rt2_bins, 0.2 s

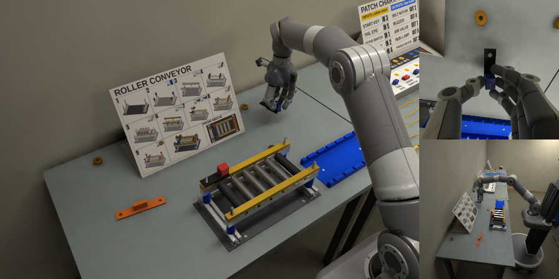R 726 -210 889, 1 -4 -100, 22 -98 5, 17, tips 0 -19 176, 30 12 176, 0 21 179, -30 12 176. Base. Camera -20 523 1635, 64 -38 -67, -52 -85 -1

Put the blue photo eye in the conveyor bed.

0 125 130 144 128 128 132 252 128 128 128 128 128 128 128 130 129 128 128 128 128 128 128
